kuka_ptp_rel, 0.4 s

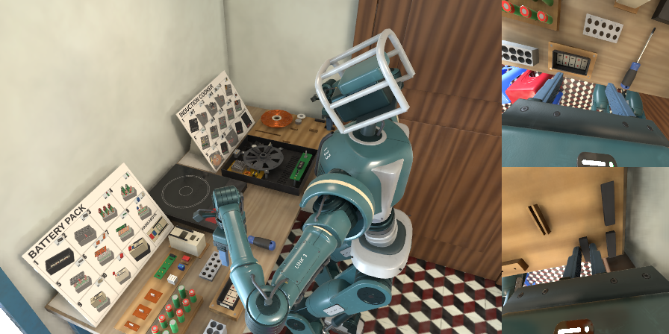R joints 80 97 -105 82 -86 71 -16, 269 -638 817, -9 0 -100, 0 -100 0, 17. L joints 61 81 -52 134 -87 99 52, 312 313 970, 0 -1 -100, 1 -100 1, 80. Torso joints 372. Base. Camera -57 912 1856, 34 -69 -64, -91 -41 -4

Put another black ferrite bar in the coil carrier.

R: PTP_REL {A1 0.24, A2 0.32, A3 0.68, A4 0.36, A5 -0.29, A6 0.88, A7 0.12}
R: GRIP(0.5)
L: PTP_REL {A1 -0.01, A2 0.05, A3 -0.01, A4 0.01, A5 0.00, A6 -0.04, A7 -0.03}
